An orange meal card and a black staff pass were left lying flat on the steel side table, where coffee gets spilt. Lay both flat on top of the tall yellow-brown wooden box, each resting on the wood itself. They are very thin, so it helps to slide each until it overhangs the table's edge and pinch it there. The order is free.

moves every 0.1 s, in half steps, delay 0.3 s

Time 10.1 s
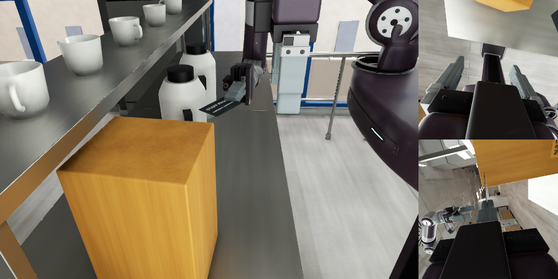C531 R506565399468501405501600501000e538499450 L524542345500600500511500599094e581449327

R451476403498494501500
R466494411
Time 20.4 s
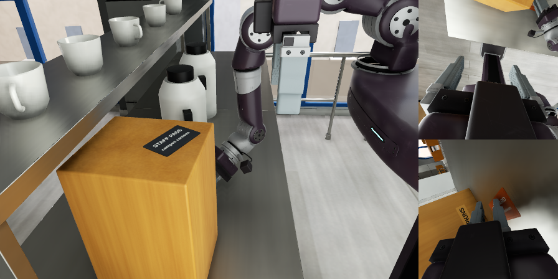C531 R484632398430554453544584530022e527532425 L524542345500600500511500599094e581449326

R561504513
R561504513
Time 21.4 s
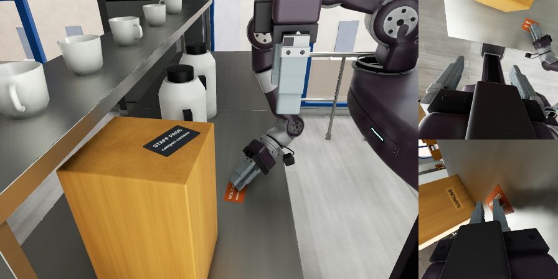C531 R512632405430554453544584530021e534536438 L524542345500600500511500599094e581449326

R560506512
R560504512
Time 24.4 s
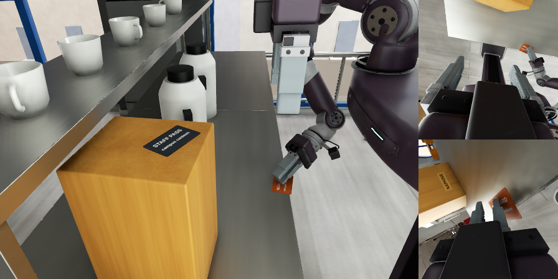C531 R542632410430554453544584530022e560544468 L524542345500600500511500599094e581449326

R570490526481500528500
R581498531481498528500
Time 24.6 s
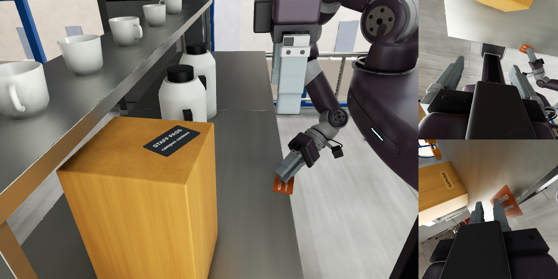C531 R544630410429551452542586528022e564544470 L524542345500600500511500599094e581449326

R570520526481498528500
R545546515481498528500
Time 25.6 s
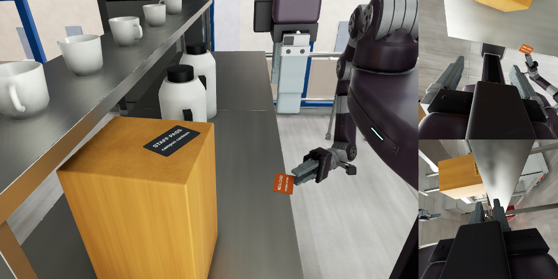C531 R555637416417500443500600500022e609574475 L524541345500600500511500599094e581449326

hold
hold
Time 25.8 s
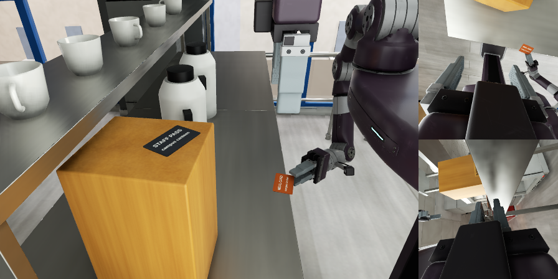C531 R554637416417500444500600500022e606574476 L524541345500600500511500599094e581449326

hold
R498500497
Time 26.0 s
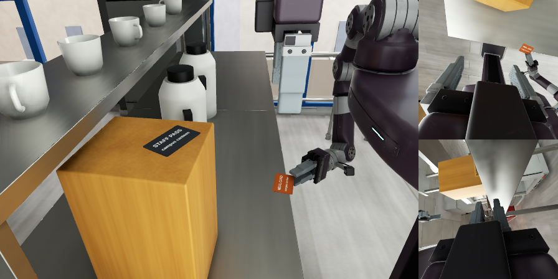C531 R554637416417500444500600500022e606574475 L524541345500600500511500599094e581449326

hold
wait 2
R500498500500500500478 L494498475
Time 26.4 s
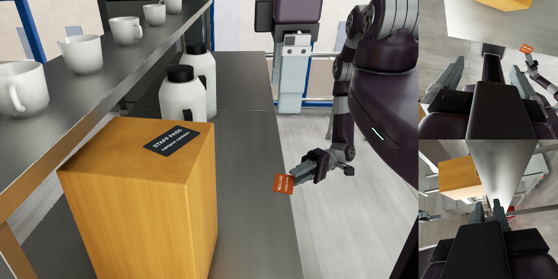C531 R554637416417500444500600500022e606574475 L524541345500600500511500599094e581449326

R500496500 L490498451
R500486497 L486498429
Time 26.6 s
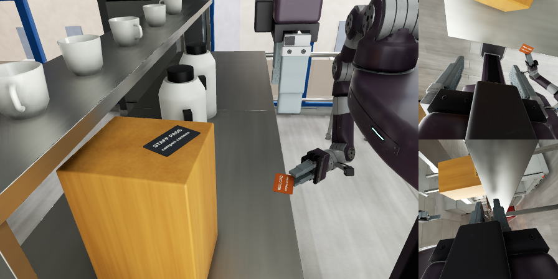C531 R554637416417500444500600500022e606574475 L524541345500600500511500599094e581449326

R499474496 L486500417
R484456499 L489500422
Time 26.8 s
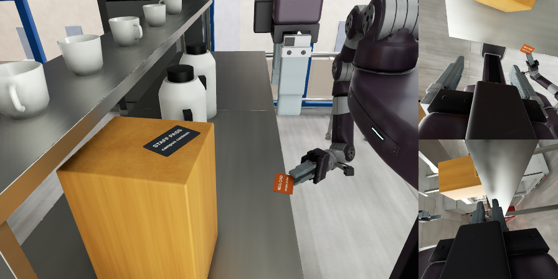C531 R554637416417500444500600500002e606574475 L524541342500600500511500599094e581449326

R464440501 L496500439
R446426499501498502500 L497500465
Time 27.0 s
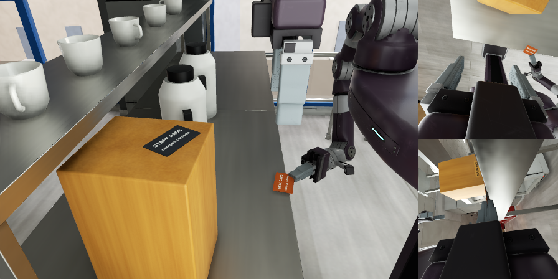C531 R554635416417500444500600500000e606573476 L522541335500600501511499599094e581449326

R435418495501496502500
R430414491498496501500
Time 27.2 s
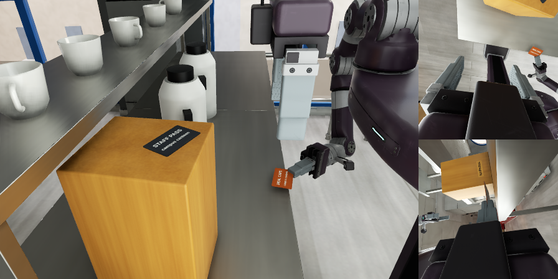C531 R553632416417500444500600500000e604570478 L521541329500600501511499599094e581449325

R430414491498496501500
R429414489500494503500
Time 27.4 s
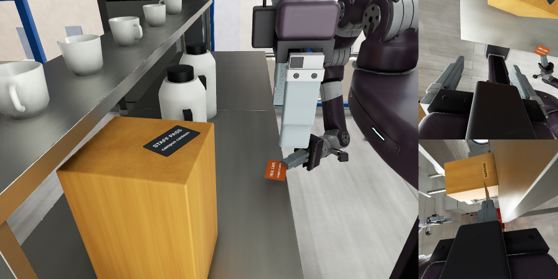C531 R545622416418501443500600501000e593564481 L521541324500600501511500599094e581449324

R428416485500494503500
R426416481498494501500
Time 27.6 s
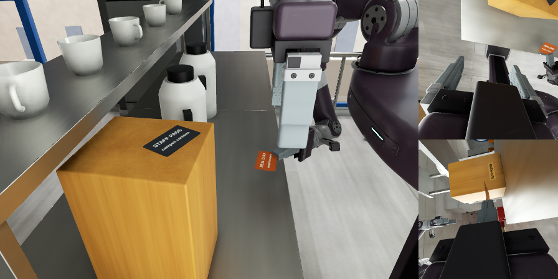C531 R538614415419501441501600500000e577555481 L521541325500600500511500599094e580449324

R423416478498494501500
R424418475500492503500
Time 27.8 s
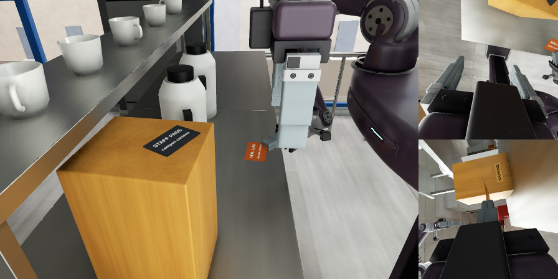C531 R532607414420501440501600501000e563546477 L521541325500600500511500599094e580449324

R425420474498492504500
R425422477498492504500
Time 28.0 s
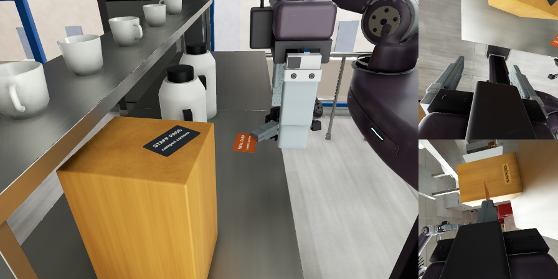C531 R524599413422502438501600501000e551536471 L521541324500600500511500599094e581449324

R425420477498492501500
R423422471498492501500
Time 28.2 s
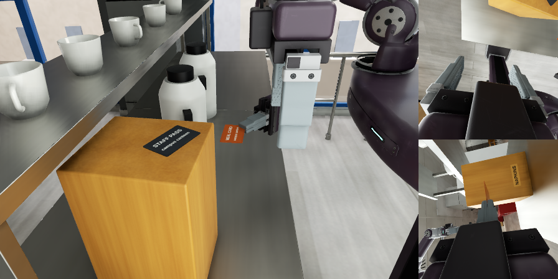C531 R514589409424502435501600501000e542526463 L521541324500600500511500599094e581449324

R421426465498492501500
R421428461500492503500
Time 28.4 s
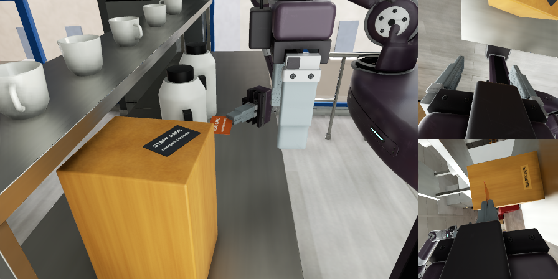C531 R506581407426501433500600501000e537516456 L521541324500600500511500599094e580449324

R424430458501492502500
R425434453500494500500
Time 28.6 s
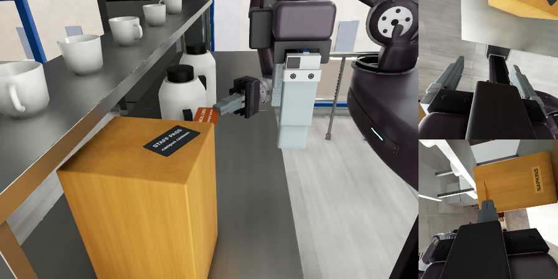C531 R500575405428501431501600500000e535507450 L521541324500600500511500599094e580449324

R424440444498494501500 L504498499
R427452432
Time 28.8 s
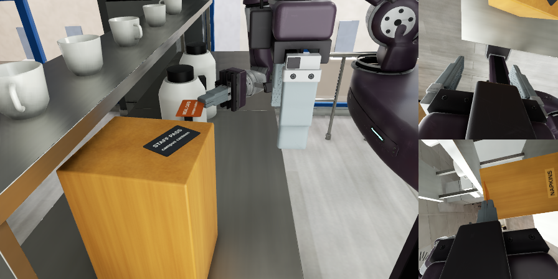C531 R490566400430500428500600500000e534499443 L521541324500600500511500599094e580449324

R433468422500498500500
R452486426
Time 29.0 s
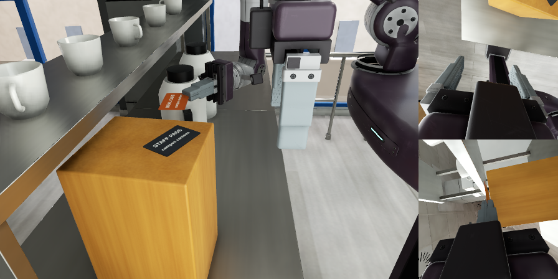C531 R482560395432501427501600500000e534493437 L521541324500600500511500599094e581449324

R472500439
R490504465
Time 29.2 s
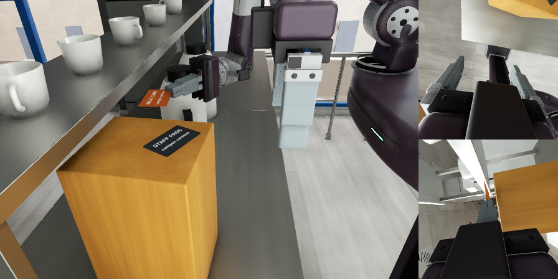C531 R474556388433500425500600500000e533491430 L521541324500600500511500599094e581449324

hold
R503498500
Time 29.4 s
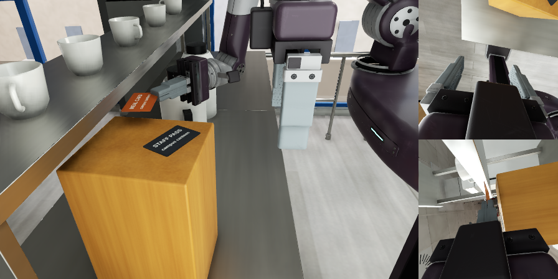C531 R469555380434501425500600500000e532490424 L521541324500600500511500599094e581449324

hold
hold
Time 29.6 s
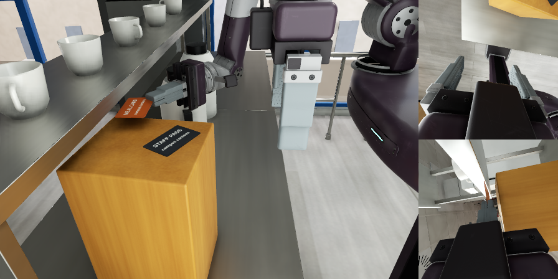C531 R468556377433501425500600500000e531491421 L521541324500600500511500599094e581449324

hold
hold
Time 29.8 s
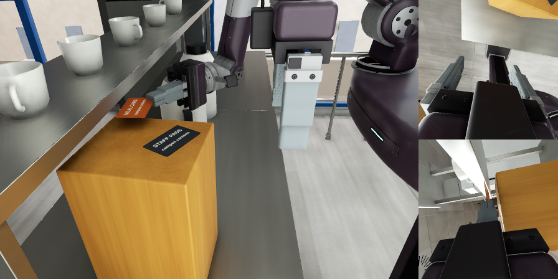C531 R468556377433500425500600500000e531491420 L521541324500600500511500599094e581449324

R504498502
hold
L503496500
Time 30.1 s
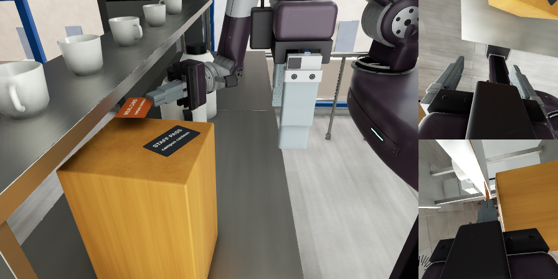C531 R468556377433500425500600500000e531491420 L521541324500600500511500599094e581449324

hold
L503498500
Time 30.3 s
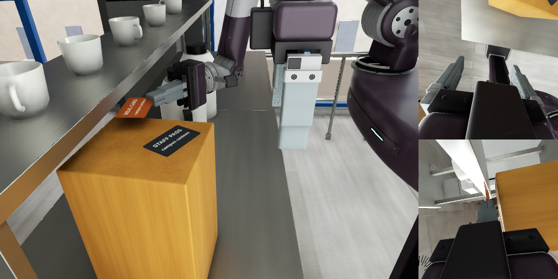C531 R468556378433501426500600500000e531491420 L521541324500600500511500599094e581449324

R504508495
R505524487
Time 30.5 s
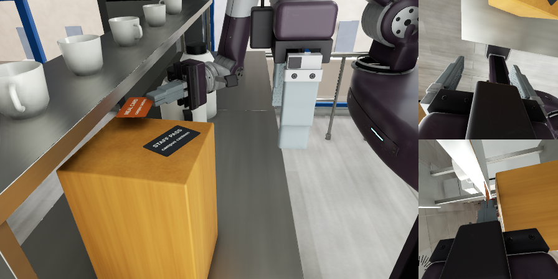C531 R468556378433500426500600500000e531491421 L521541324500600500511500599094e581449324

R506530484
R503524490
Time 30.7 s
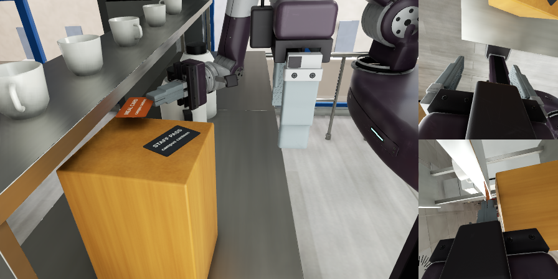C531 R468556378433500426500600500000e531491421 L521541324500600500511500599094e581449324

R502514496501498502500
hold
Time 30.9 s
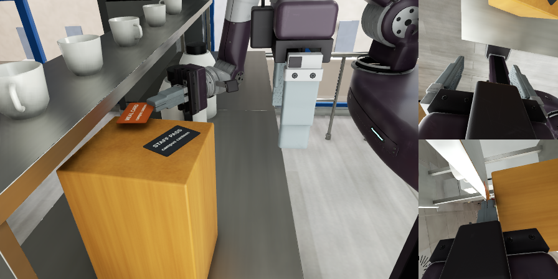C531 R469559376433500425500600500000e530493420 L521541324500600500511500599094e581449324

R504500502500500500500
hold
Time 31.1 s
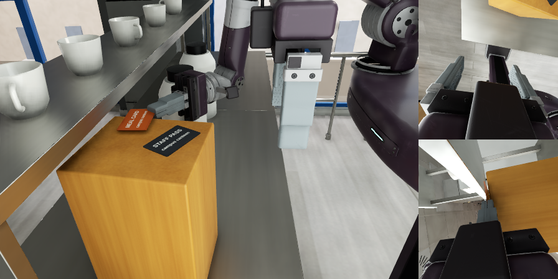C531 R469561375433500425500600500000e529495419 L521541324500600500511500599094e581449324

hold
hold
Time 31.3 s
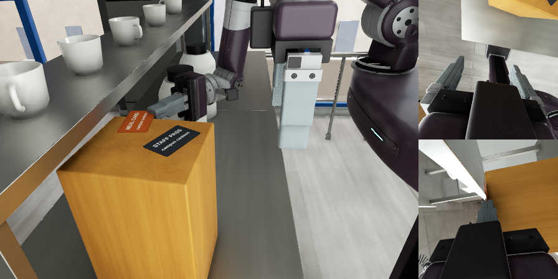C531 R469562375434500425500600501000e529496419 L521541324500600500511500599094e581449324

R502498499500500500540
R502498499500500500540
R503498500500500500540
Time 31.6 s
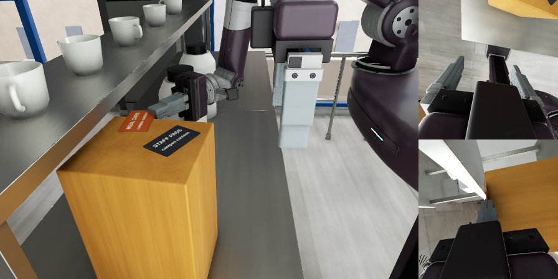C531 R469562375434500425500600500000e529496419 L521541324500600500511500599094e581449324

R503498500500500500516
hold
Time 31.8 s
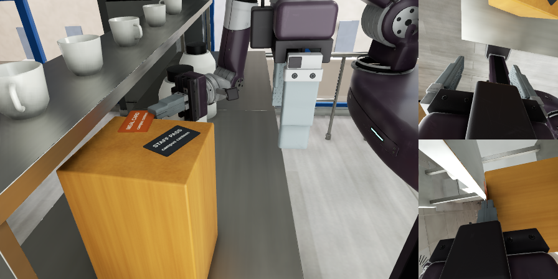C531 R469562375434500425500600500000e529496419 L521541324500600500511500599094e581449324

hold
R505498504
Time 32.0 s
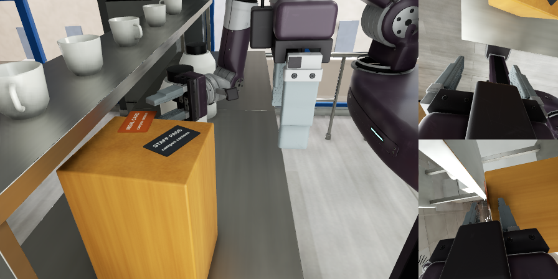C531 R469562375434500425500600500040e529496419 L521541324500600500511500599094e581449324

R515494524503500498500
R523484543510500493500
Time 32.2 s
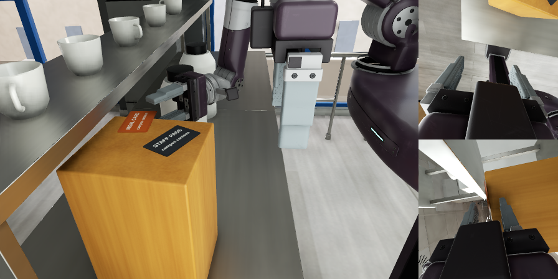C531 R469562375434500425500600500046e529496419 L521541324500600500511500599094e581449324

R517458534515500487500
R504436509520500483500
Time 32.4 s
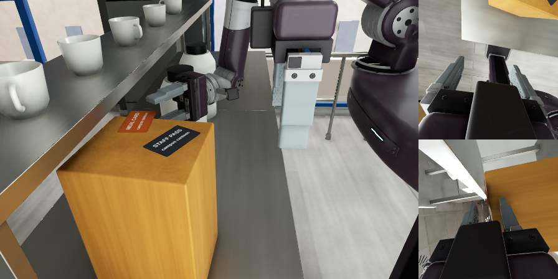C531 R469562376434501425500600501046e529496419 L521541324500600500511500599094e581449324

R490442475522500482500
R483466448520500483500
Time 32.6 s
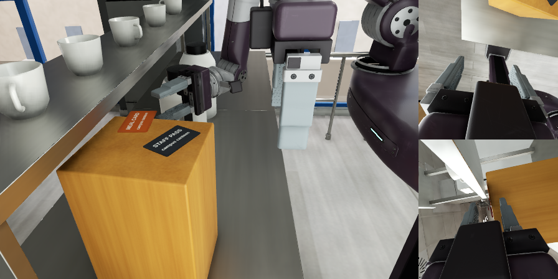C531 R471560380434506425504600505046e531493422 L521541324500600500511500599094e581449324

R476492431517500486500
R476508431514500488500
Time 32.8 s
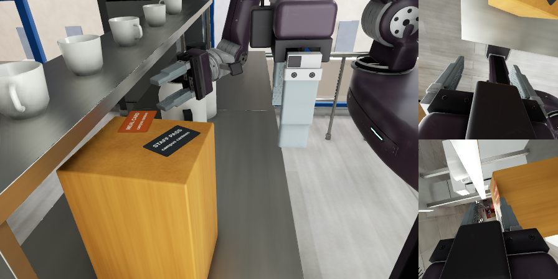C531 R471553381434516426510599512046e536483422 L521541325500600500511500599094e581449324

R485518454509500491500
R495520479
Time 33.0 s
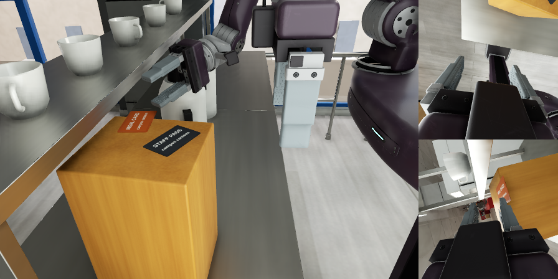C531 R469551374436524428516597519046e540477418 L521541324500600500511500599094e581449324

R500512486
R501504480
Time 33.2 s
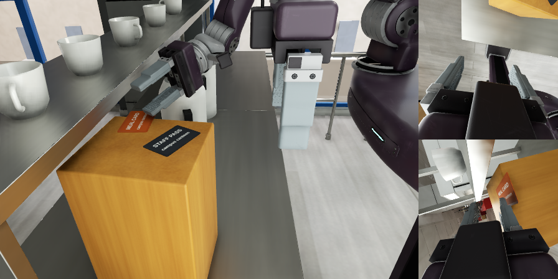C531 R466552367437530429520595523046e540477414 L521541324500600500511500599094e581449324

R498504470
R493504463
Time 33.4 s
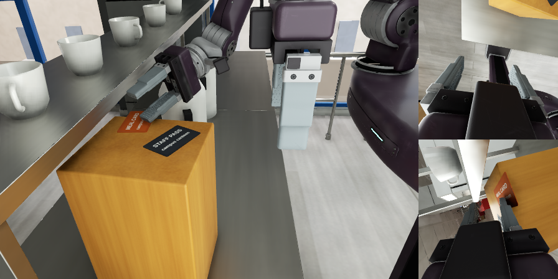C531 R465554366437531429520595523045e539478412 L521541324500600500511500599094e581449324

R494504460
R495502462
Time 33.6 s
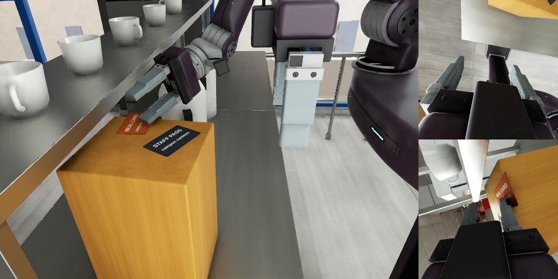C531 R465554363437531429520595523045e539478410 L521541324500600500511500599094e581449324

R497502468
R498498472
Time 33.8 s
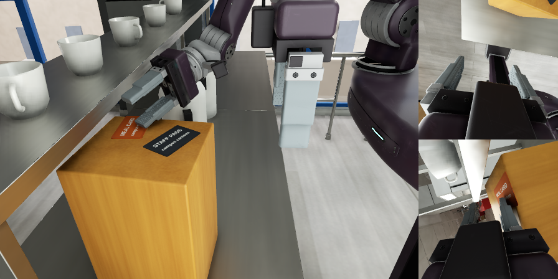C531 R464554360437531429520595523045e539479408 L521541324500600500511500599094e581449324

R498486484
R507470495
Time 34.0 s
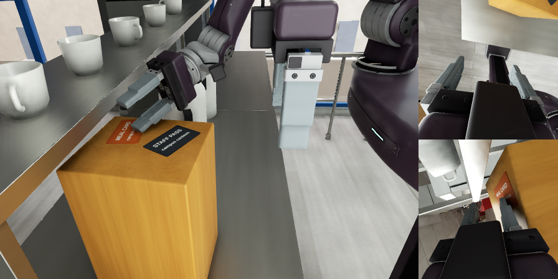C531 R463554357437531429520595523045e539479406 L521541324500600500511500599094e581449324

R534450513
R559444524
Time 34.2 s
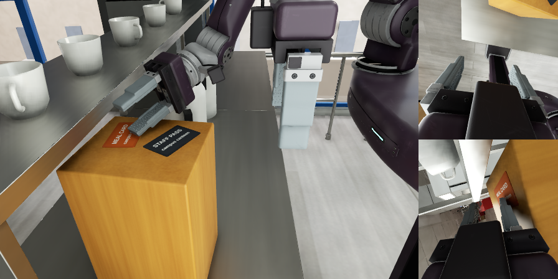C531 R463554353437531429521595523046e539480404 L521541324500600500511500599094e581449324

R548460520
R523484508
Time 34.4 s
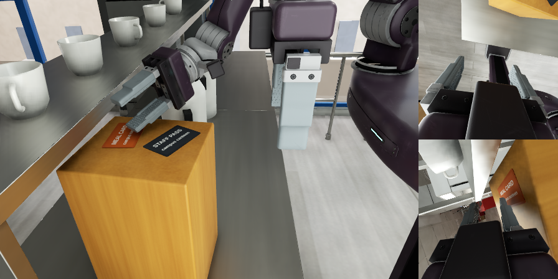C531 R463550353437531429521595523046e540478404 L520541324500600500511500599094e581449324

hold
hold
